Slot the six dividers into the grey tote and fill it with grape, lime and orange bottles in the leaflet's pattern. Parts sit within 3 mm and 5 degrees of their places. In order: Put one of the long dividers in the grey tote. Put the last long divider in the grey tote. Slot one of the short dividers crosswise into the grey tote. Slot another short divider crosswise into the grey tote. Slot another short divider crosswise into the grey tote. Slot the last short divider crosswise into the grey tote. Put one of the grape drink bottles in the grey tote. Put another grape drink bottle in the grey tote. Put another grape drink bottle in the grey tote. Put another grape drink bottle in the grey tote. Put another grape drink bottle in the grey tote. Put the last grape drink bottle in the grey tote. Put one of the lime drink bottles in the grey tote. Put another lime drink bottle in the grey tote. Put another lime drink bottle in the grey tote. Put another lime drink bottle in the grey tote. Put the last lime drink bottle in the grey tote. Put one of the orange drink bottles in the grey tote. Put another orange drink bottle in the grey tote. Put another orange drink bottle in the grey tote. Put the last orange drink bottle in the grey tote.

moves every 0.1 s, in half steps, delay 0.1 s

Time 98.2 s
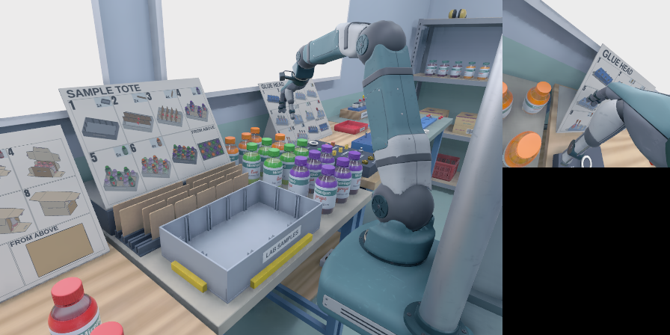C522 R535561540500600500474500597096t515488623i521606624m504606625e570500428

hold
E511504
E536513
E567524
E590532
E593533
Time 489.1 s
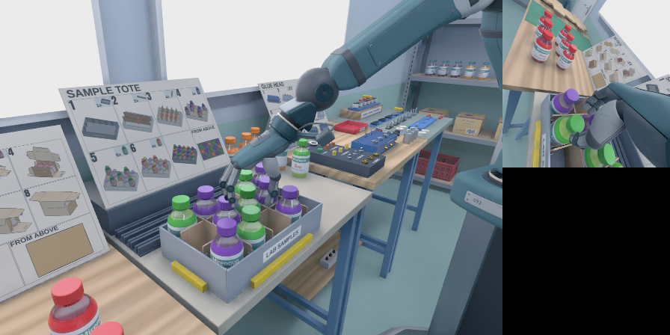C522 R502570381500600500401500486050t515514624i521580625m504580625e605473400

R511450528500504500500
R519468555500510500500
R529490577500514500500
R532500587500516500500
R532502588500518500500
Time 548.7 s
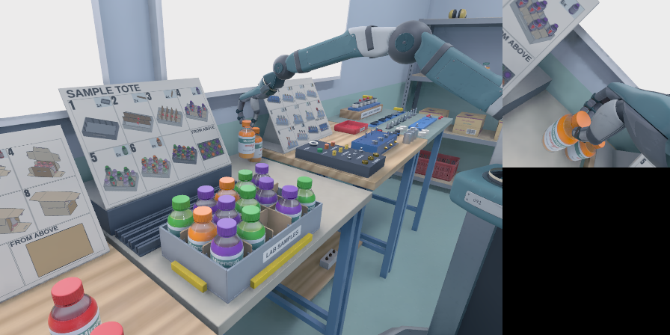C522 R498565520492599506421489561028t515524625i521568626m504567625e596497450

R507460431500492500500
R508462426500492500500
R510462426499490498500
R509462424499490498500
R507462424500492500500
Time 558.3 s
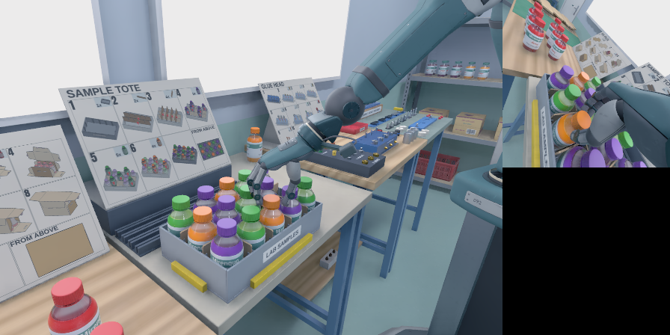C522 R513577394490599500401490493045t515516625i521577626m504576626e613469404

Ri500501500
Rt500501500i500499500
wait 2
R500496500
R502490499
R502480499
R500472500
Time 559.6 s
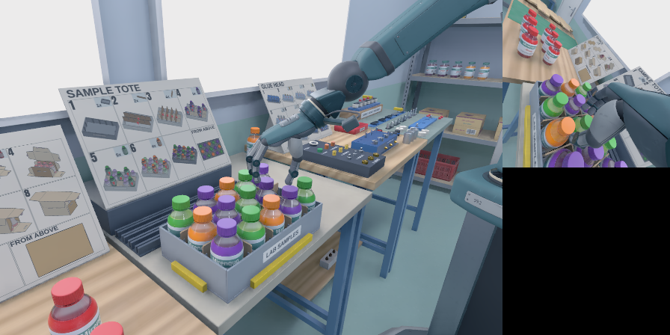C522 R513564397489599500401489495050t515514625i521580626m504580626e619466405

R497490585500518500500
R496500594500520500500
R495502598500520500500
R498500599500520500500
R500498599502518499500
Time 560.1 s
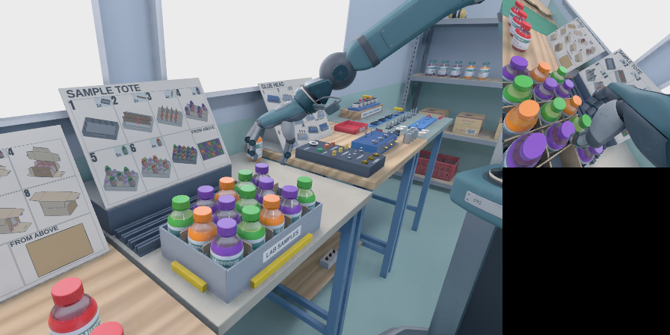C522 R512562420490599501401490513050t515514625i521580626m504580626e620465410

R500498599502518499500
R498498599500518500500
R498500601500518500500
R498500601503518501500
R498500599503516501500
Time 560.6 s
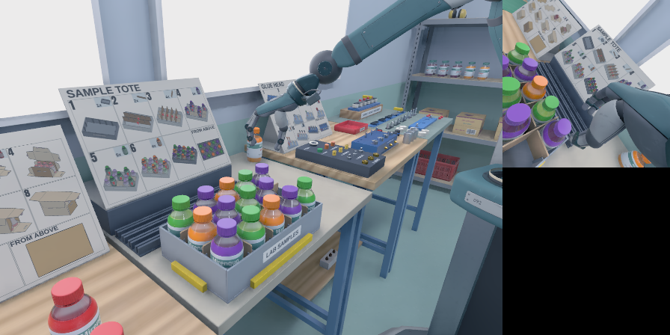C522 R511562445490600502405490529050t515514625i521580626m504580626e617467417

R498500599500516500500
R498500599500516500500
R500498599500516500500
R500498599500516500500
R499500597501514502500
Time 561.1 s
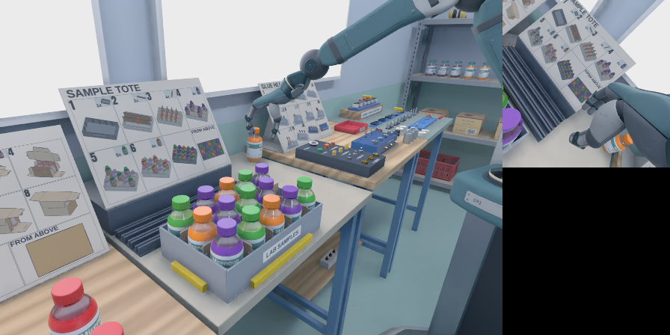C522 R509561471491600504411490544050t515514625i521580626m504580626e613471425

R499500597503514501500
R500498599503514501500
R500498599500514500500
R499500597500512500500
R501500596502512499500
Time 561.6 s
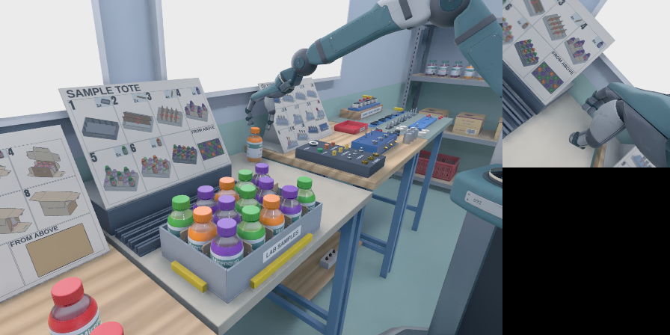C522 R508561498492600505417490555050t515514625i521580626m504580626e607478436

R500500594503512501500
R499500595501512502500
R497502597501512502500
R498502599500510500500
R499502597502510499500
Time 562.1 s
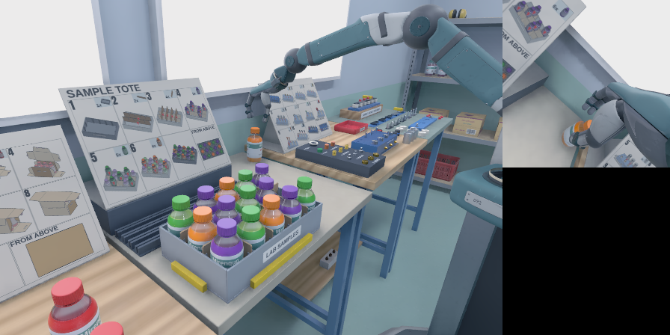C522 R507562523492600506424490564050t515514625i521580626m504580626e602490448

R499508590503510501500
R498516578503508501500
R499526549
R502532520501502502500
R501524504
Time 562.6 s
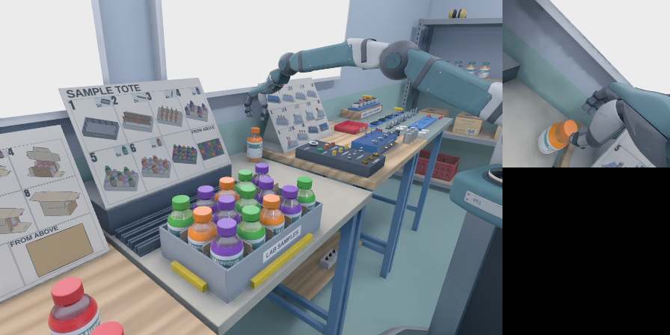C522 R506566542493600507428490569050t515514625i521580626m504580626e597509460

R502516499
R500508500
R500502500
R500500500500500500500
hold
hold
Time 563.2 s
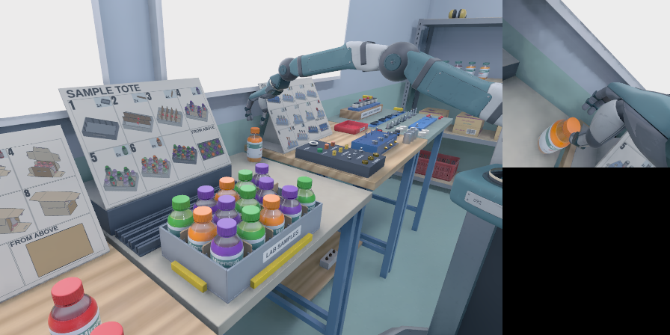C522 R506569543492599507428490569050t515514625i521580626m504580626e597510461

R500504500
R500508500
R500516500
R498520501
R498522501
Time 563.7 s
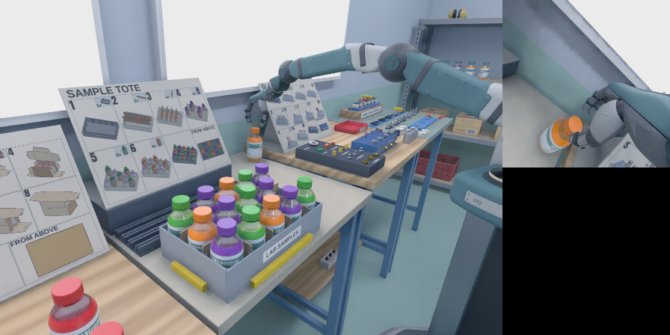C522 R506572543492599507428490569050t515514625i521580626m504580626e597510461

R498522501
R500522500
R500520500
R500516500
R500510500
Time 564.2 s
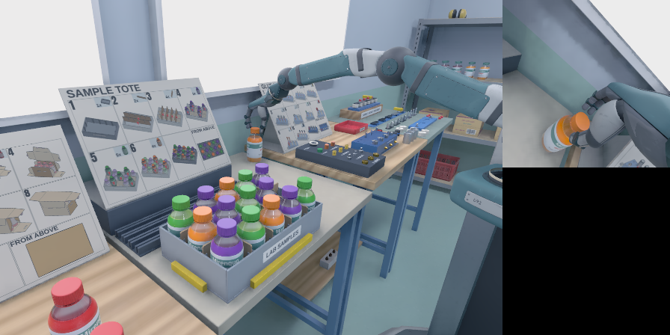C522 R506578543492599507428490569050t515514625i521580626m504580626e596513462

hold
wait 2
Rt500505500i500494500m500494500
hold
Rt500505500i500494500m500494500
Rt500505500i500493500m500494500
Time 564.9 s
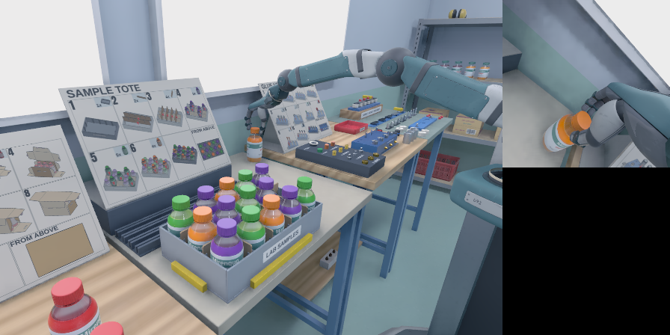C522 R506578543492599507428490569043t515518625i521575626m504575626e596513462

Rt500505500i500493500m500494500
Rt500505500i500492500m500494500
Rt500505499i500498499m500494499
Rt500502499i500496499m500499499
Rt500510498i499492498m500498499
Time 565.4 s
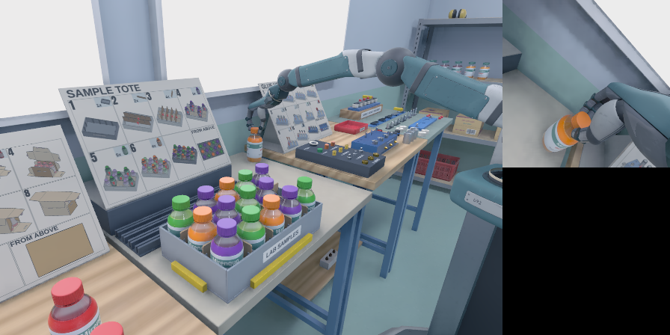C522 R506578543492599507428490569030t515522625i521568626m504567626e596513462

Rt501518496i499487497m500495498
Rt502523494i499484496m500493498
Ri499484495
Rt502522494
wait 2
R500498500
R500494500
R502488499
R502478499
R502462499
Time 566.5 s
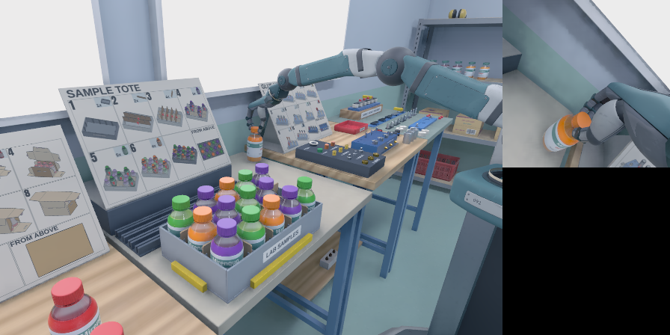C522 R506577543493599507428490569028t515523625i521567626m504567625e596513462

R501448497
R502442493
R501444485500498500500
R504450465499496498500
R508456447500494500500
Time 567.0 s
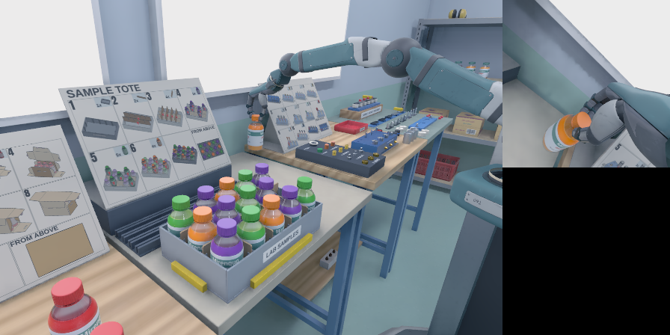C522 R506564540492599507428490568028t515523625i521567626m504567625e597507460

R511462436500494500500
R512466431500494500500
R509468430500494500500
R511468427499492498500
R511466427499492498500
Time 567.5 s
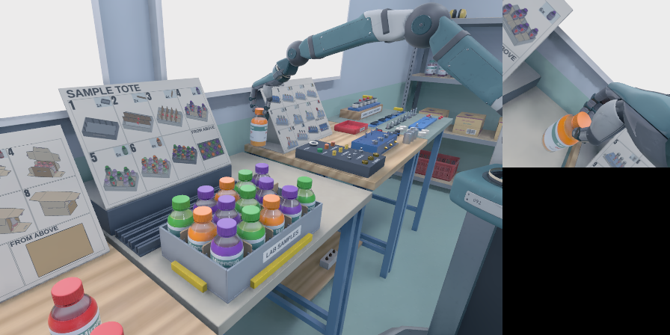C522 R509555523492599507424489564028t515523625i521567626m504566625e603489449

R511468427497492499500
R510468426498492501500
R510468426500492500500
R510466426499492498500
R508466426497492499500
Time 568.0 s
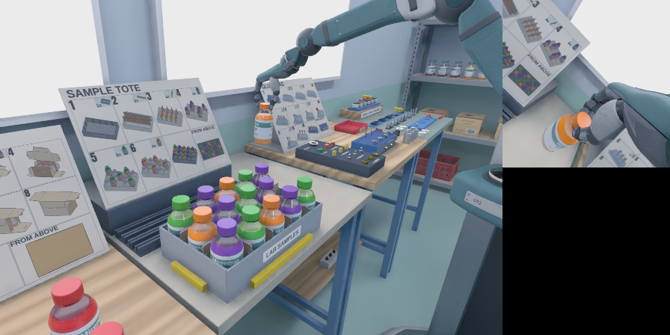C522 R513547503491599507419489558028t515523625i521567626m504566625e611476437

R508470426499490498500
R507474424500490500500
R509478424500490500500
R511482423499490498500
R509486422499488498500
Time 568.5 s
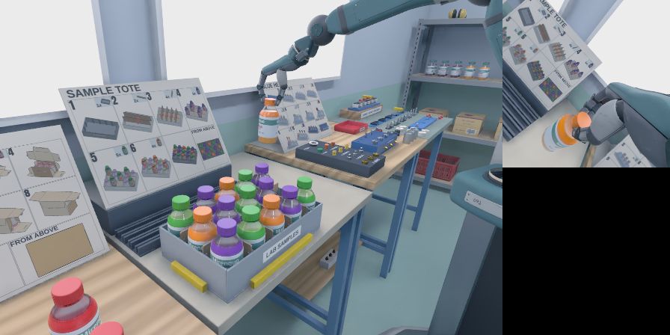C522 R516540483491599506414489550028t515523625i521567626m504566625e620468427

R506490420500488500500
R506494418498488501500
R508496418497488499500
R508496420499486498500
R506498420500486500500
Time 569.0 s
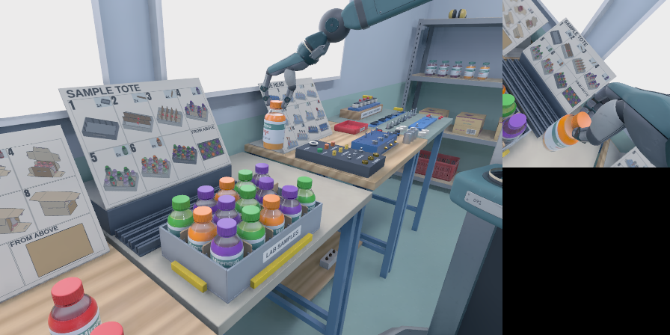C522 R519538462491599504409490540028t515523625i521567626m504566625e628463418

R504498421498486501500
R506498418498486501500
R508498418499486498500
R509500422499486498500
R507508429500486500500
